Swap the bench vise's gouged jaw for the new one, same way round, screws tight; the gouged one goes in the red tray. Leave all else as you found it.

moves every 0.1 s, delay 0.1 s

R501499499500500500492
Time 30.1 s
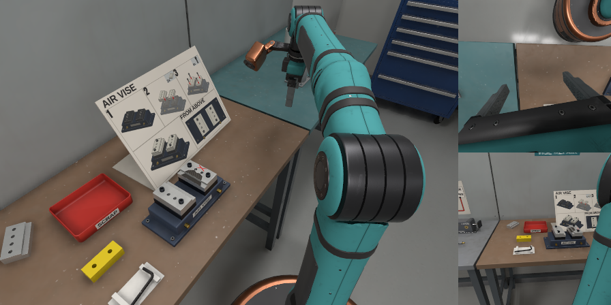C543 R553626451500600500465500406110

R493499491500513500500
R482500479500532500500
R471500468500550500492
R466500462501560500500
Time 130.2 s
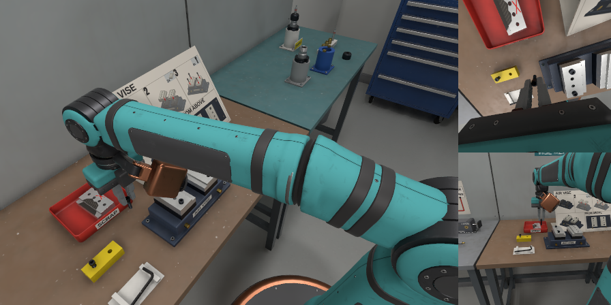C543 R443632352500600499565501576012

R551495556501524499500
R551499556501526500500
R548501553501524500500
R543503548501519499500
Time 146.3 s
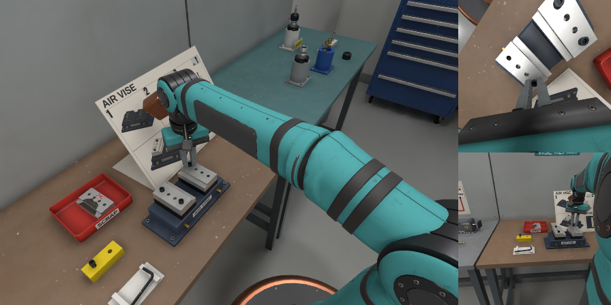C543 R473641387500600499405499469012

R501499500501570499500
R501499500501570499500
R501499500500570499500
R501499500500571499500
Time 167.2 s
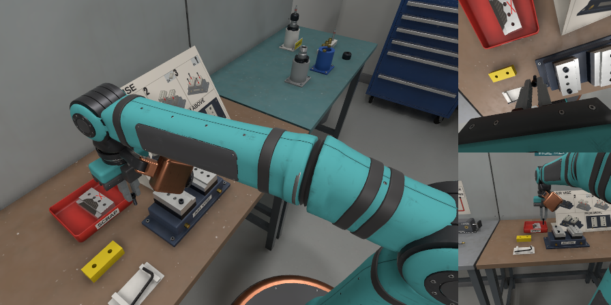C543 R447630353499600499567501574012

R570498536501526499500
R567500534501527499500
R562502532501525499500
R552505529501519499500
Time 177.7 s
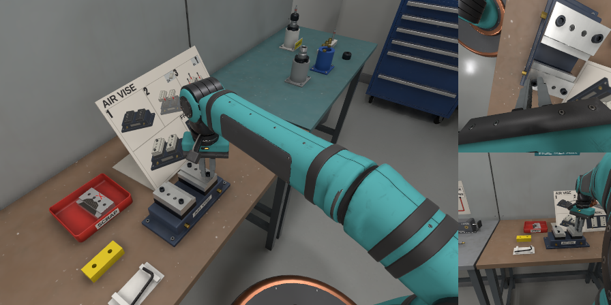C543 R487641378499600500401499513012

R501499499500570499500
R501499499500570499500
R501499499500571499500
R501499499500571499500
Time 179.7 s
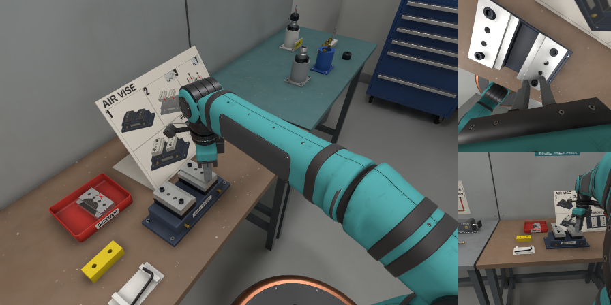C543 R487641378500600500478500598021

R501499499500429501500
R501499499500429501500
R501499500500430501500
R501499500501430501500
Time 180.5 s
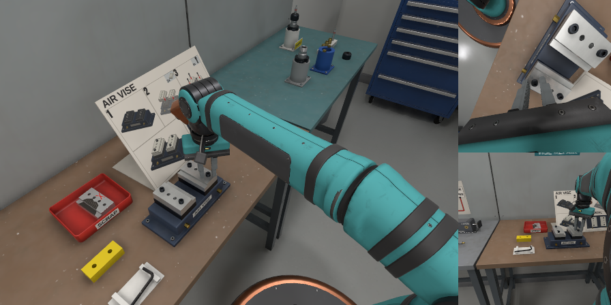C543 R487641378500600500402500482021

R501499500500429500500
R501499500500429501500
R501499500499430501500
R501499500499430500500
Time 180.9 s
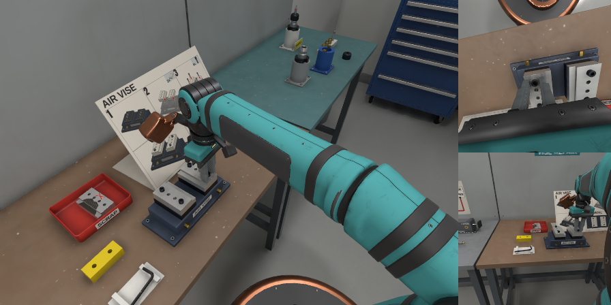C543 R487641378500600501455501411021

R501499499499430500500
R500499499500429500500
R501499499500429500500
R501499500500429500500
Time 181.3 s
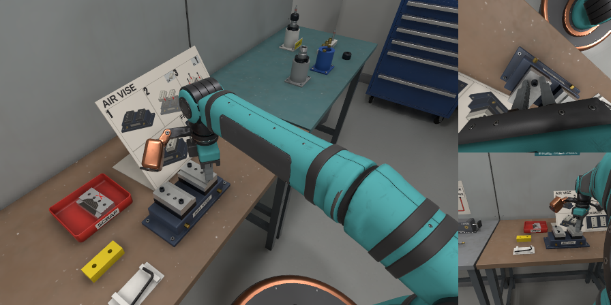C543 R487641378500600500524500403021

R501499500499429500500
R501499500499429500500
R500499499500430499479
R501499499500458499500
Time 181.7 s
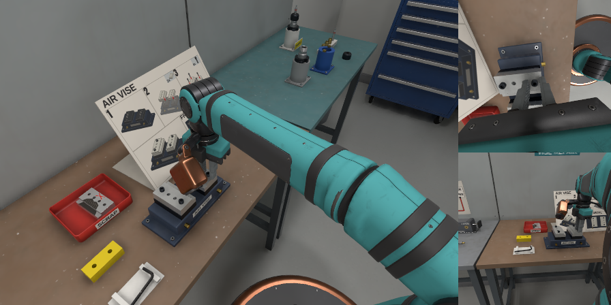C543 R487641378499600500592500461021

R501499499500502499500
R501499499500542500500
R501499499500563500500
R501499499500570500500
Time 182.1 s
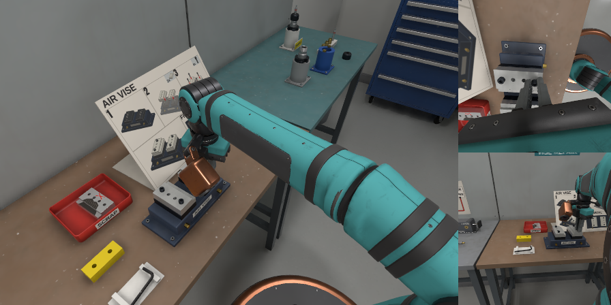C543 R487641378500600500592500460012

R501499499500571500500
R501499499500571501500
R501500499500571501500
R501500499500571501500
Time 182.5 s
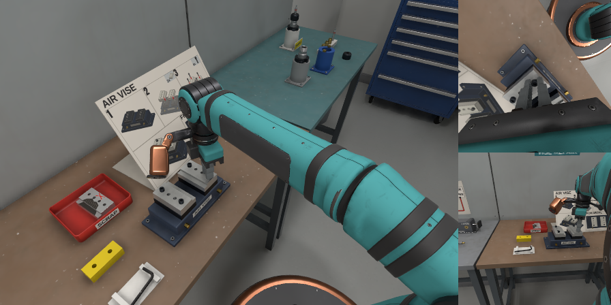C543 R487641378500600500534500406012

R501500499500571500500
R501500500501570500500
R501500500501570500500
R501500500501571500500
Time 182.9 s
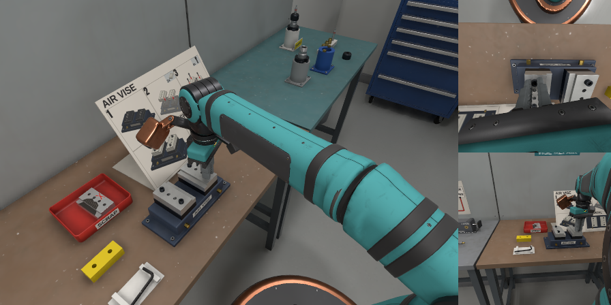C543 R487641378500600500454500411012

R501500500501571500500
R501499500501571500500
R501499500500571500500
R501499500500571499500
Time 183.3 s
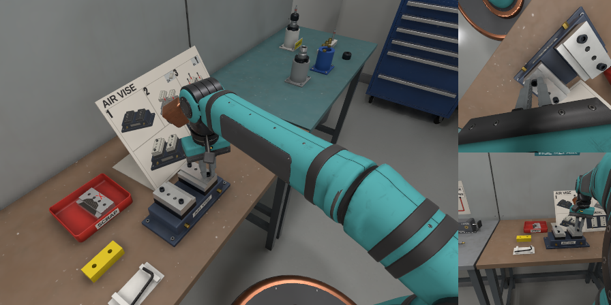C543 R487641377500600500407500463012

R501499500500571499500
R501499500500570499500
R501499500500570499500
R501499500500570499500
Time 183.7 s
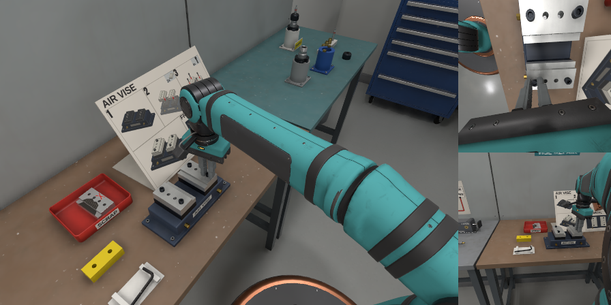C543 R487641378499600500410500543012

R501499500500571499500
R501499500500571499500
R501499500500571499500
R501499499500571500500
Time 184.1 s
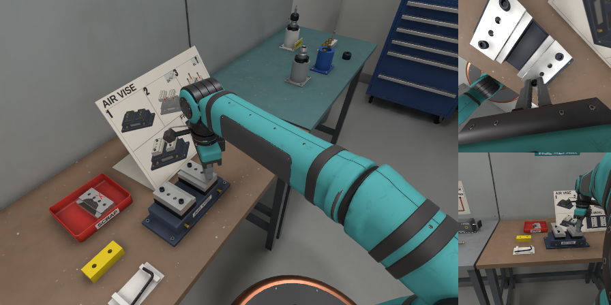C543 R487641378500600500479500598012

R501499499500571500500
R501499499500564500500
R501499499499543500500
R501499499499522500500
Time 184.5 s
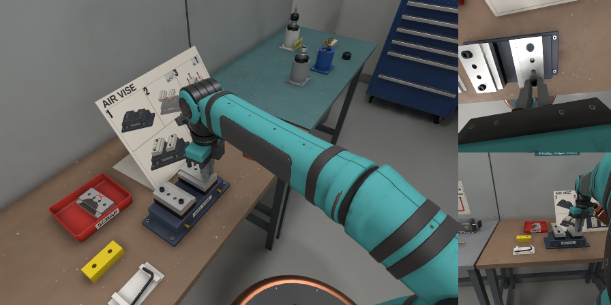C543 R487641378500600501554499584012

hold
hold
hold
R501499499500477500514
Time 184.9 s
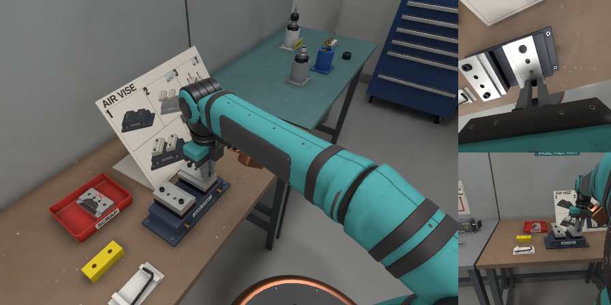C543 R487641378500600500563500577012

R501499499500454500509
R501499499500436500500
R501499500500431500500
R501499500500429500500
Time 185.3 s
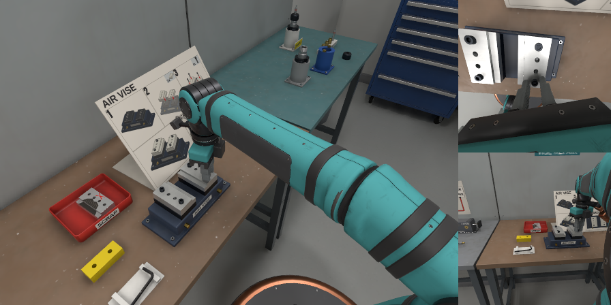C543 R487641377500600500519500598021

R501499500500429500500
R501499499500429500500
R500499499500429500500
R500499499500429500500
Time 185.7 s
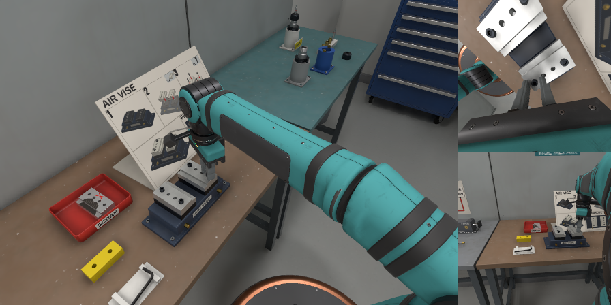C543 R487641378500600499441501581021

R501499500500429501500
R501499500500430501500
R501499500500430501500
R501499499501429501500
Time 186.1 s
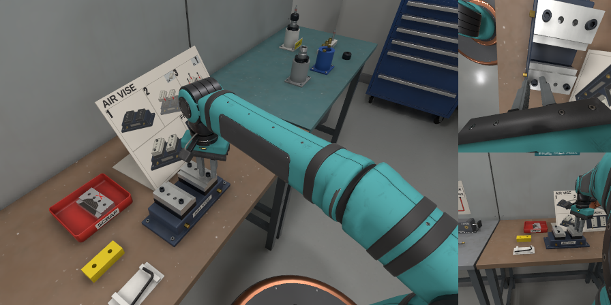C543 R487641378501600499403501522021

R501499499500429501500
R501499499500429501500
R501499500500430500500
R501500500500429500500
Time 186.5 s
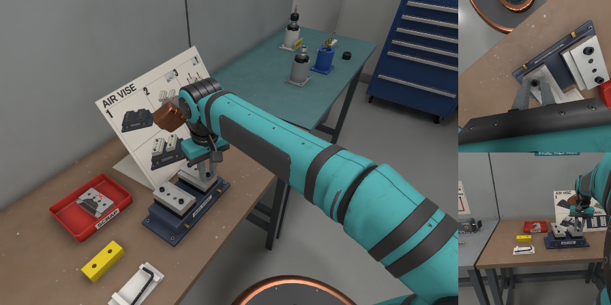C543 R487641377500600500423500436021

R501499500500429500500
R501499499499429500500
R501499499499430500500
R501499499499430500500
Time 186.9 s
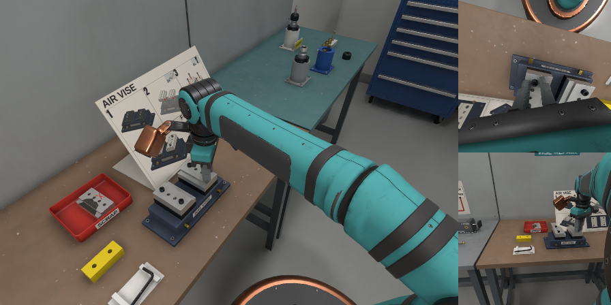C543 R487641378500600501494501400021

R501499500499430500500
R501499500499429500500
R501499500500429500500
R500499500500429500500
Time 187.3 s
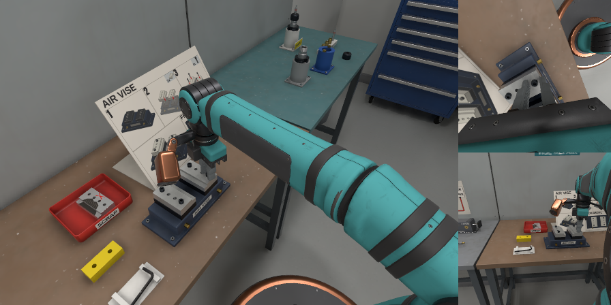C543 R487642378500600500568500427021

R501499499500430500479
R501499499500458499500
R501499499500501499500
R501499499500542500500
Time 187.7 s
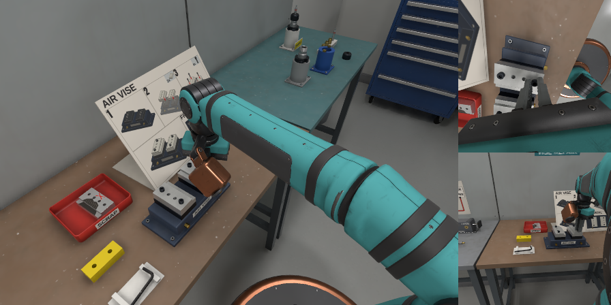C543 R487641378500600500599500486012

R501500499499563500500
R501500499500570500500
R501500499500571500500
R501500499500571500500
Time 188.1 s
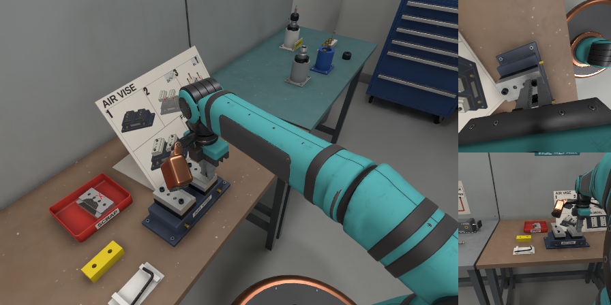C543 R487641378500600500575500434012

R501500499500571501500
R501500499500571501500
R501500499501571501500
R501500500501570500500
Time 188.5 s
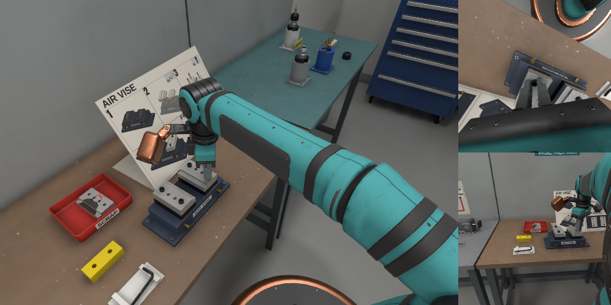C543 R487642378500600500503500400012

R501500500501570500500
R501500500501570500500
R501500500501571500500
R501500500501571500500
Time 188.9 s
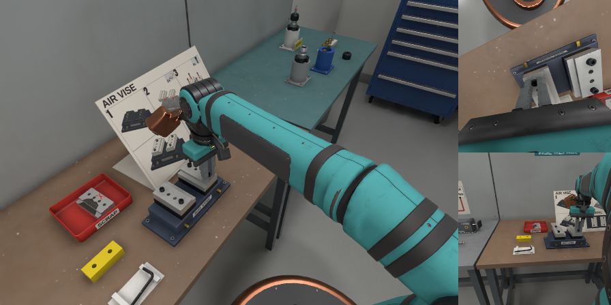C543 R487642378500600500430500429012

R501500500500571500500
R501500500500571500500
R501499500500571499500
R501499500500571499500
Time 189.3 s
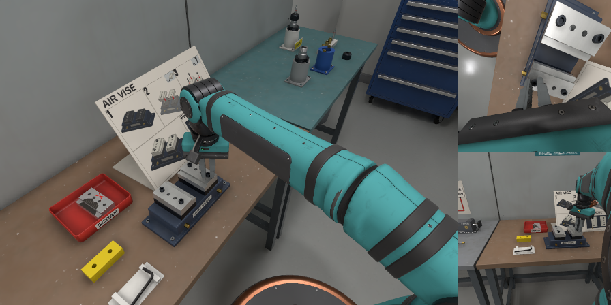C543 R487642378499600500401499513012

R501499500500570499500
R501499500500570499500
R501499499500571499500
R501499499500571499500
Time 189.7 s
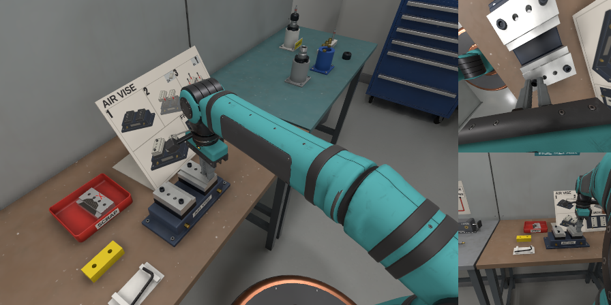C543 R487642378499600500441500581012

R501499499500571499500
R501499499500570500500
R501500499499571500500
R501499499499564500500
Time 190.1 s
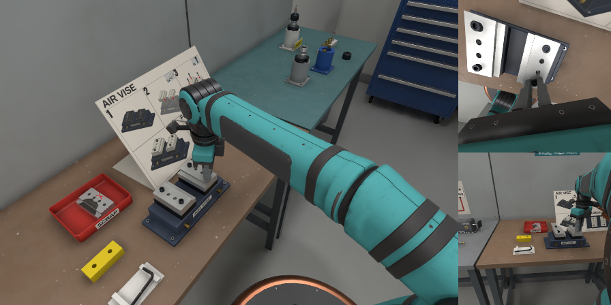C543 R487642378500600501509499600012

R501499499499544500500
hold
hold
hold
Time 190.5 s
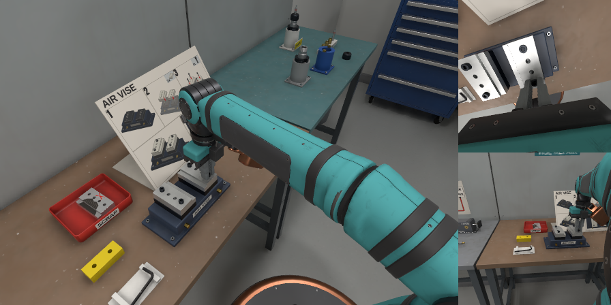C543 R487642378500600500563500578012

hold
R501499499500478500514
R501499499500455500509
R501499500500436500500
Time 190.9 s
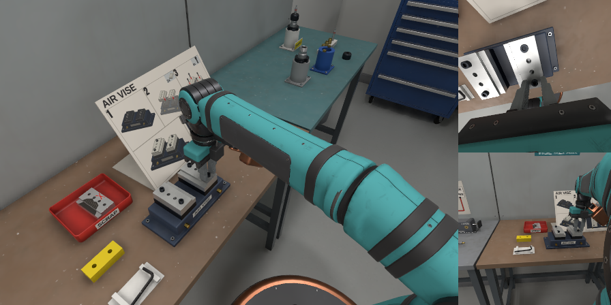C543 R487642378500600500560500580024

R501499500500430500500
R500499500500429500500
R500499499500429500500
R501499499500429500500
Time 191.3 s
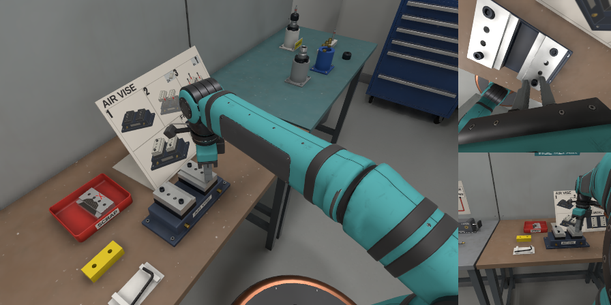C543 R487642378500600500478500598021

R501499499500429500500
R501499500500430501500
R501499500500430501500
R501499500500430501500
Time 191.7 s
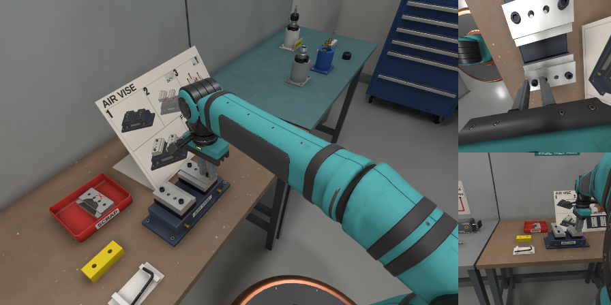C543 R487642377501600499419501559021

R501499499501429501500
R501499499501429501500
R501499499500429501500
R501499500500429500500
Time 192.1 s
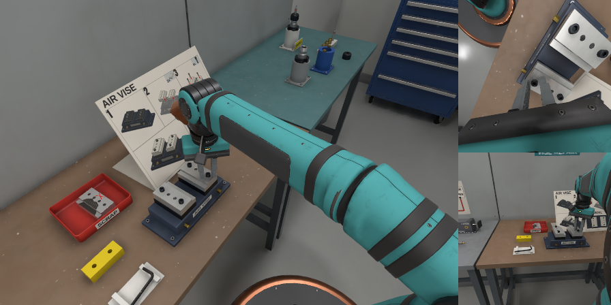C543 R487642377500600500404500472021

R501500500500429500500
R501499500500429500500
R501499499499430500500
R501499499499430500500
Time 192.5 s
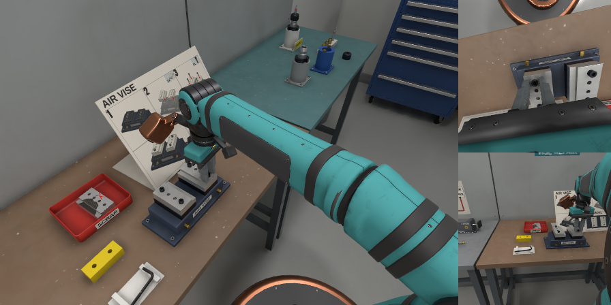C543 R487642378500600501446501416021

R501499499499430500500
R501499500499429500500
R501499500499429500500
R501499500499429500500
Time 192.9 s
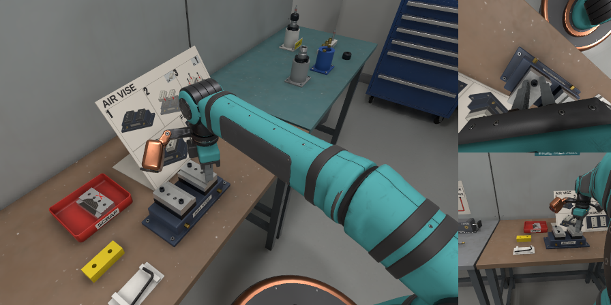C543 R487642377500600500534500406021

R501499499500429500500
R501499499500429500500
R500499499500430500479
R500499500500458500500
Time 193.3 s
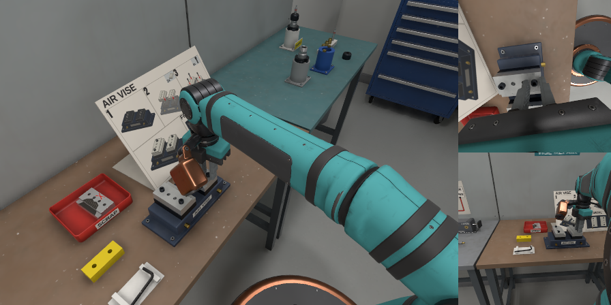C543 R487642377500600501592501461021

R500499500500502500500
R501499500500542499500
R501499500500563500500
R501500500500570500500
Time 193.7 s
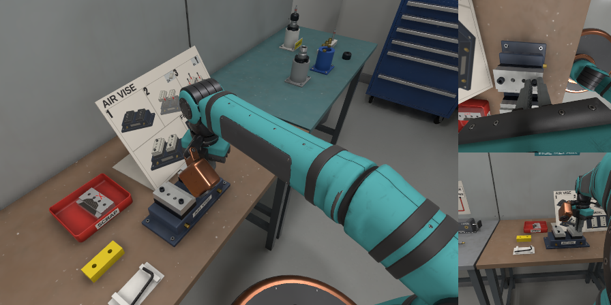C543 R487642378500600500592500460012

R501500500500571500500
R501500500500571501500
R501499500500571501500
R501499500501571501500
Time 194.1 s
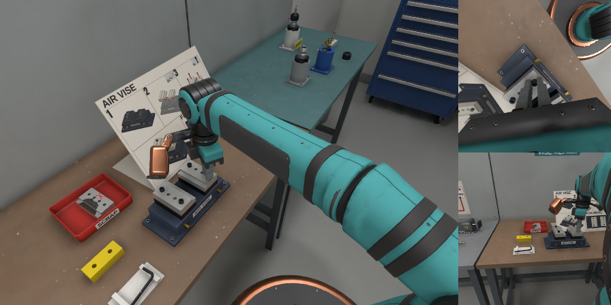C543 R487642378501600500543500410011

R501499500501571500500
R501499500501570500500
R501499499501570500500
R501499499501570500500
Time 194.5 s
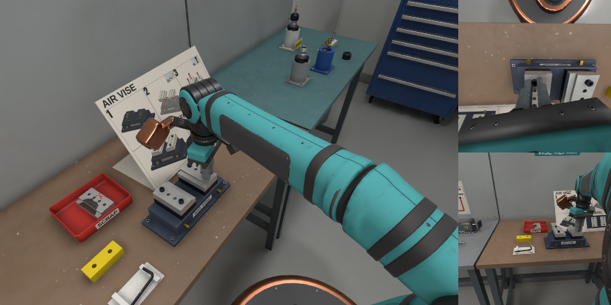C543 R487642378500600499463500407011

R501499499501571500500
R501499499500571500500
R501499499500571500500
R501499499500571499500
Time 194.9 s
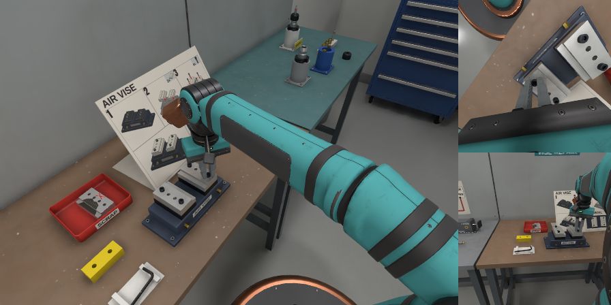C543 R487642378499600500404499473011

R501499499500571499500
R501499499500571499500
R501499499500570499500
R501499499500570499500
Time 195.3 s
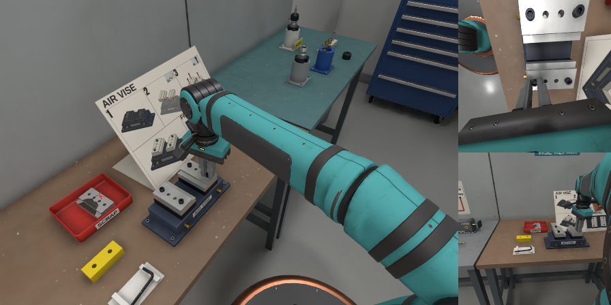C543 R487642378499600500414499552011

R501499499500570500500
R501499499500571500500
R501499499499571500500
R501499499499571500500
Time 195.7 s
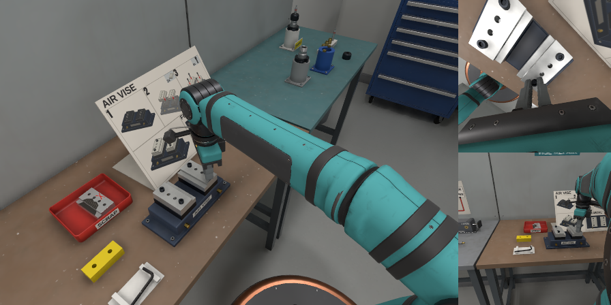C543 R487642378500600501478499598012

R501499499499571500500
R500499499499565500500
R500499500499544500500
R500499500499523500500
